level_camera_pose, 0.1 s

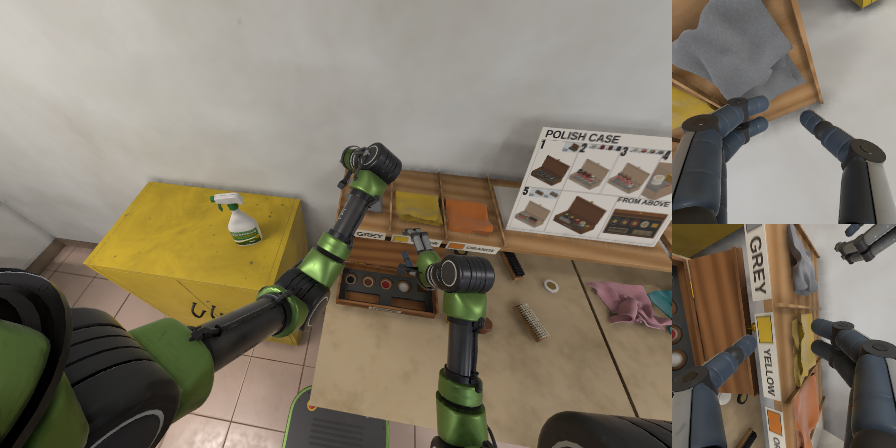R 199 630 394, -21 42 88, 7 -89 44, 52, tips 0 -35 145, 12 34 147, -12 34 147. L 68 580 623, 10 86 51, -78 -25 58, 30, tips 0 24 145, 12 -23 146, -12 -23 146. Base. Camera 1811, 0 80 59, 100 0 0
R550658349479542588507411544052t500500500i500500500m500500500 L517645406510586551422475558030t500500500i500500500m500500500 B500500500

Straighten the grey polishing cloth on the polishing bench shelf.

R550658348479542588507411544053 L518646408509589544435472571030
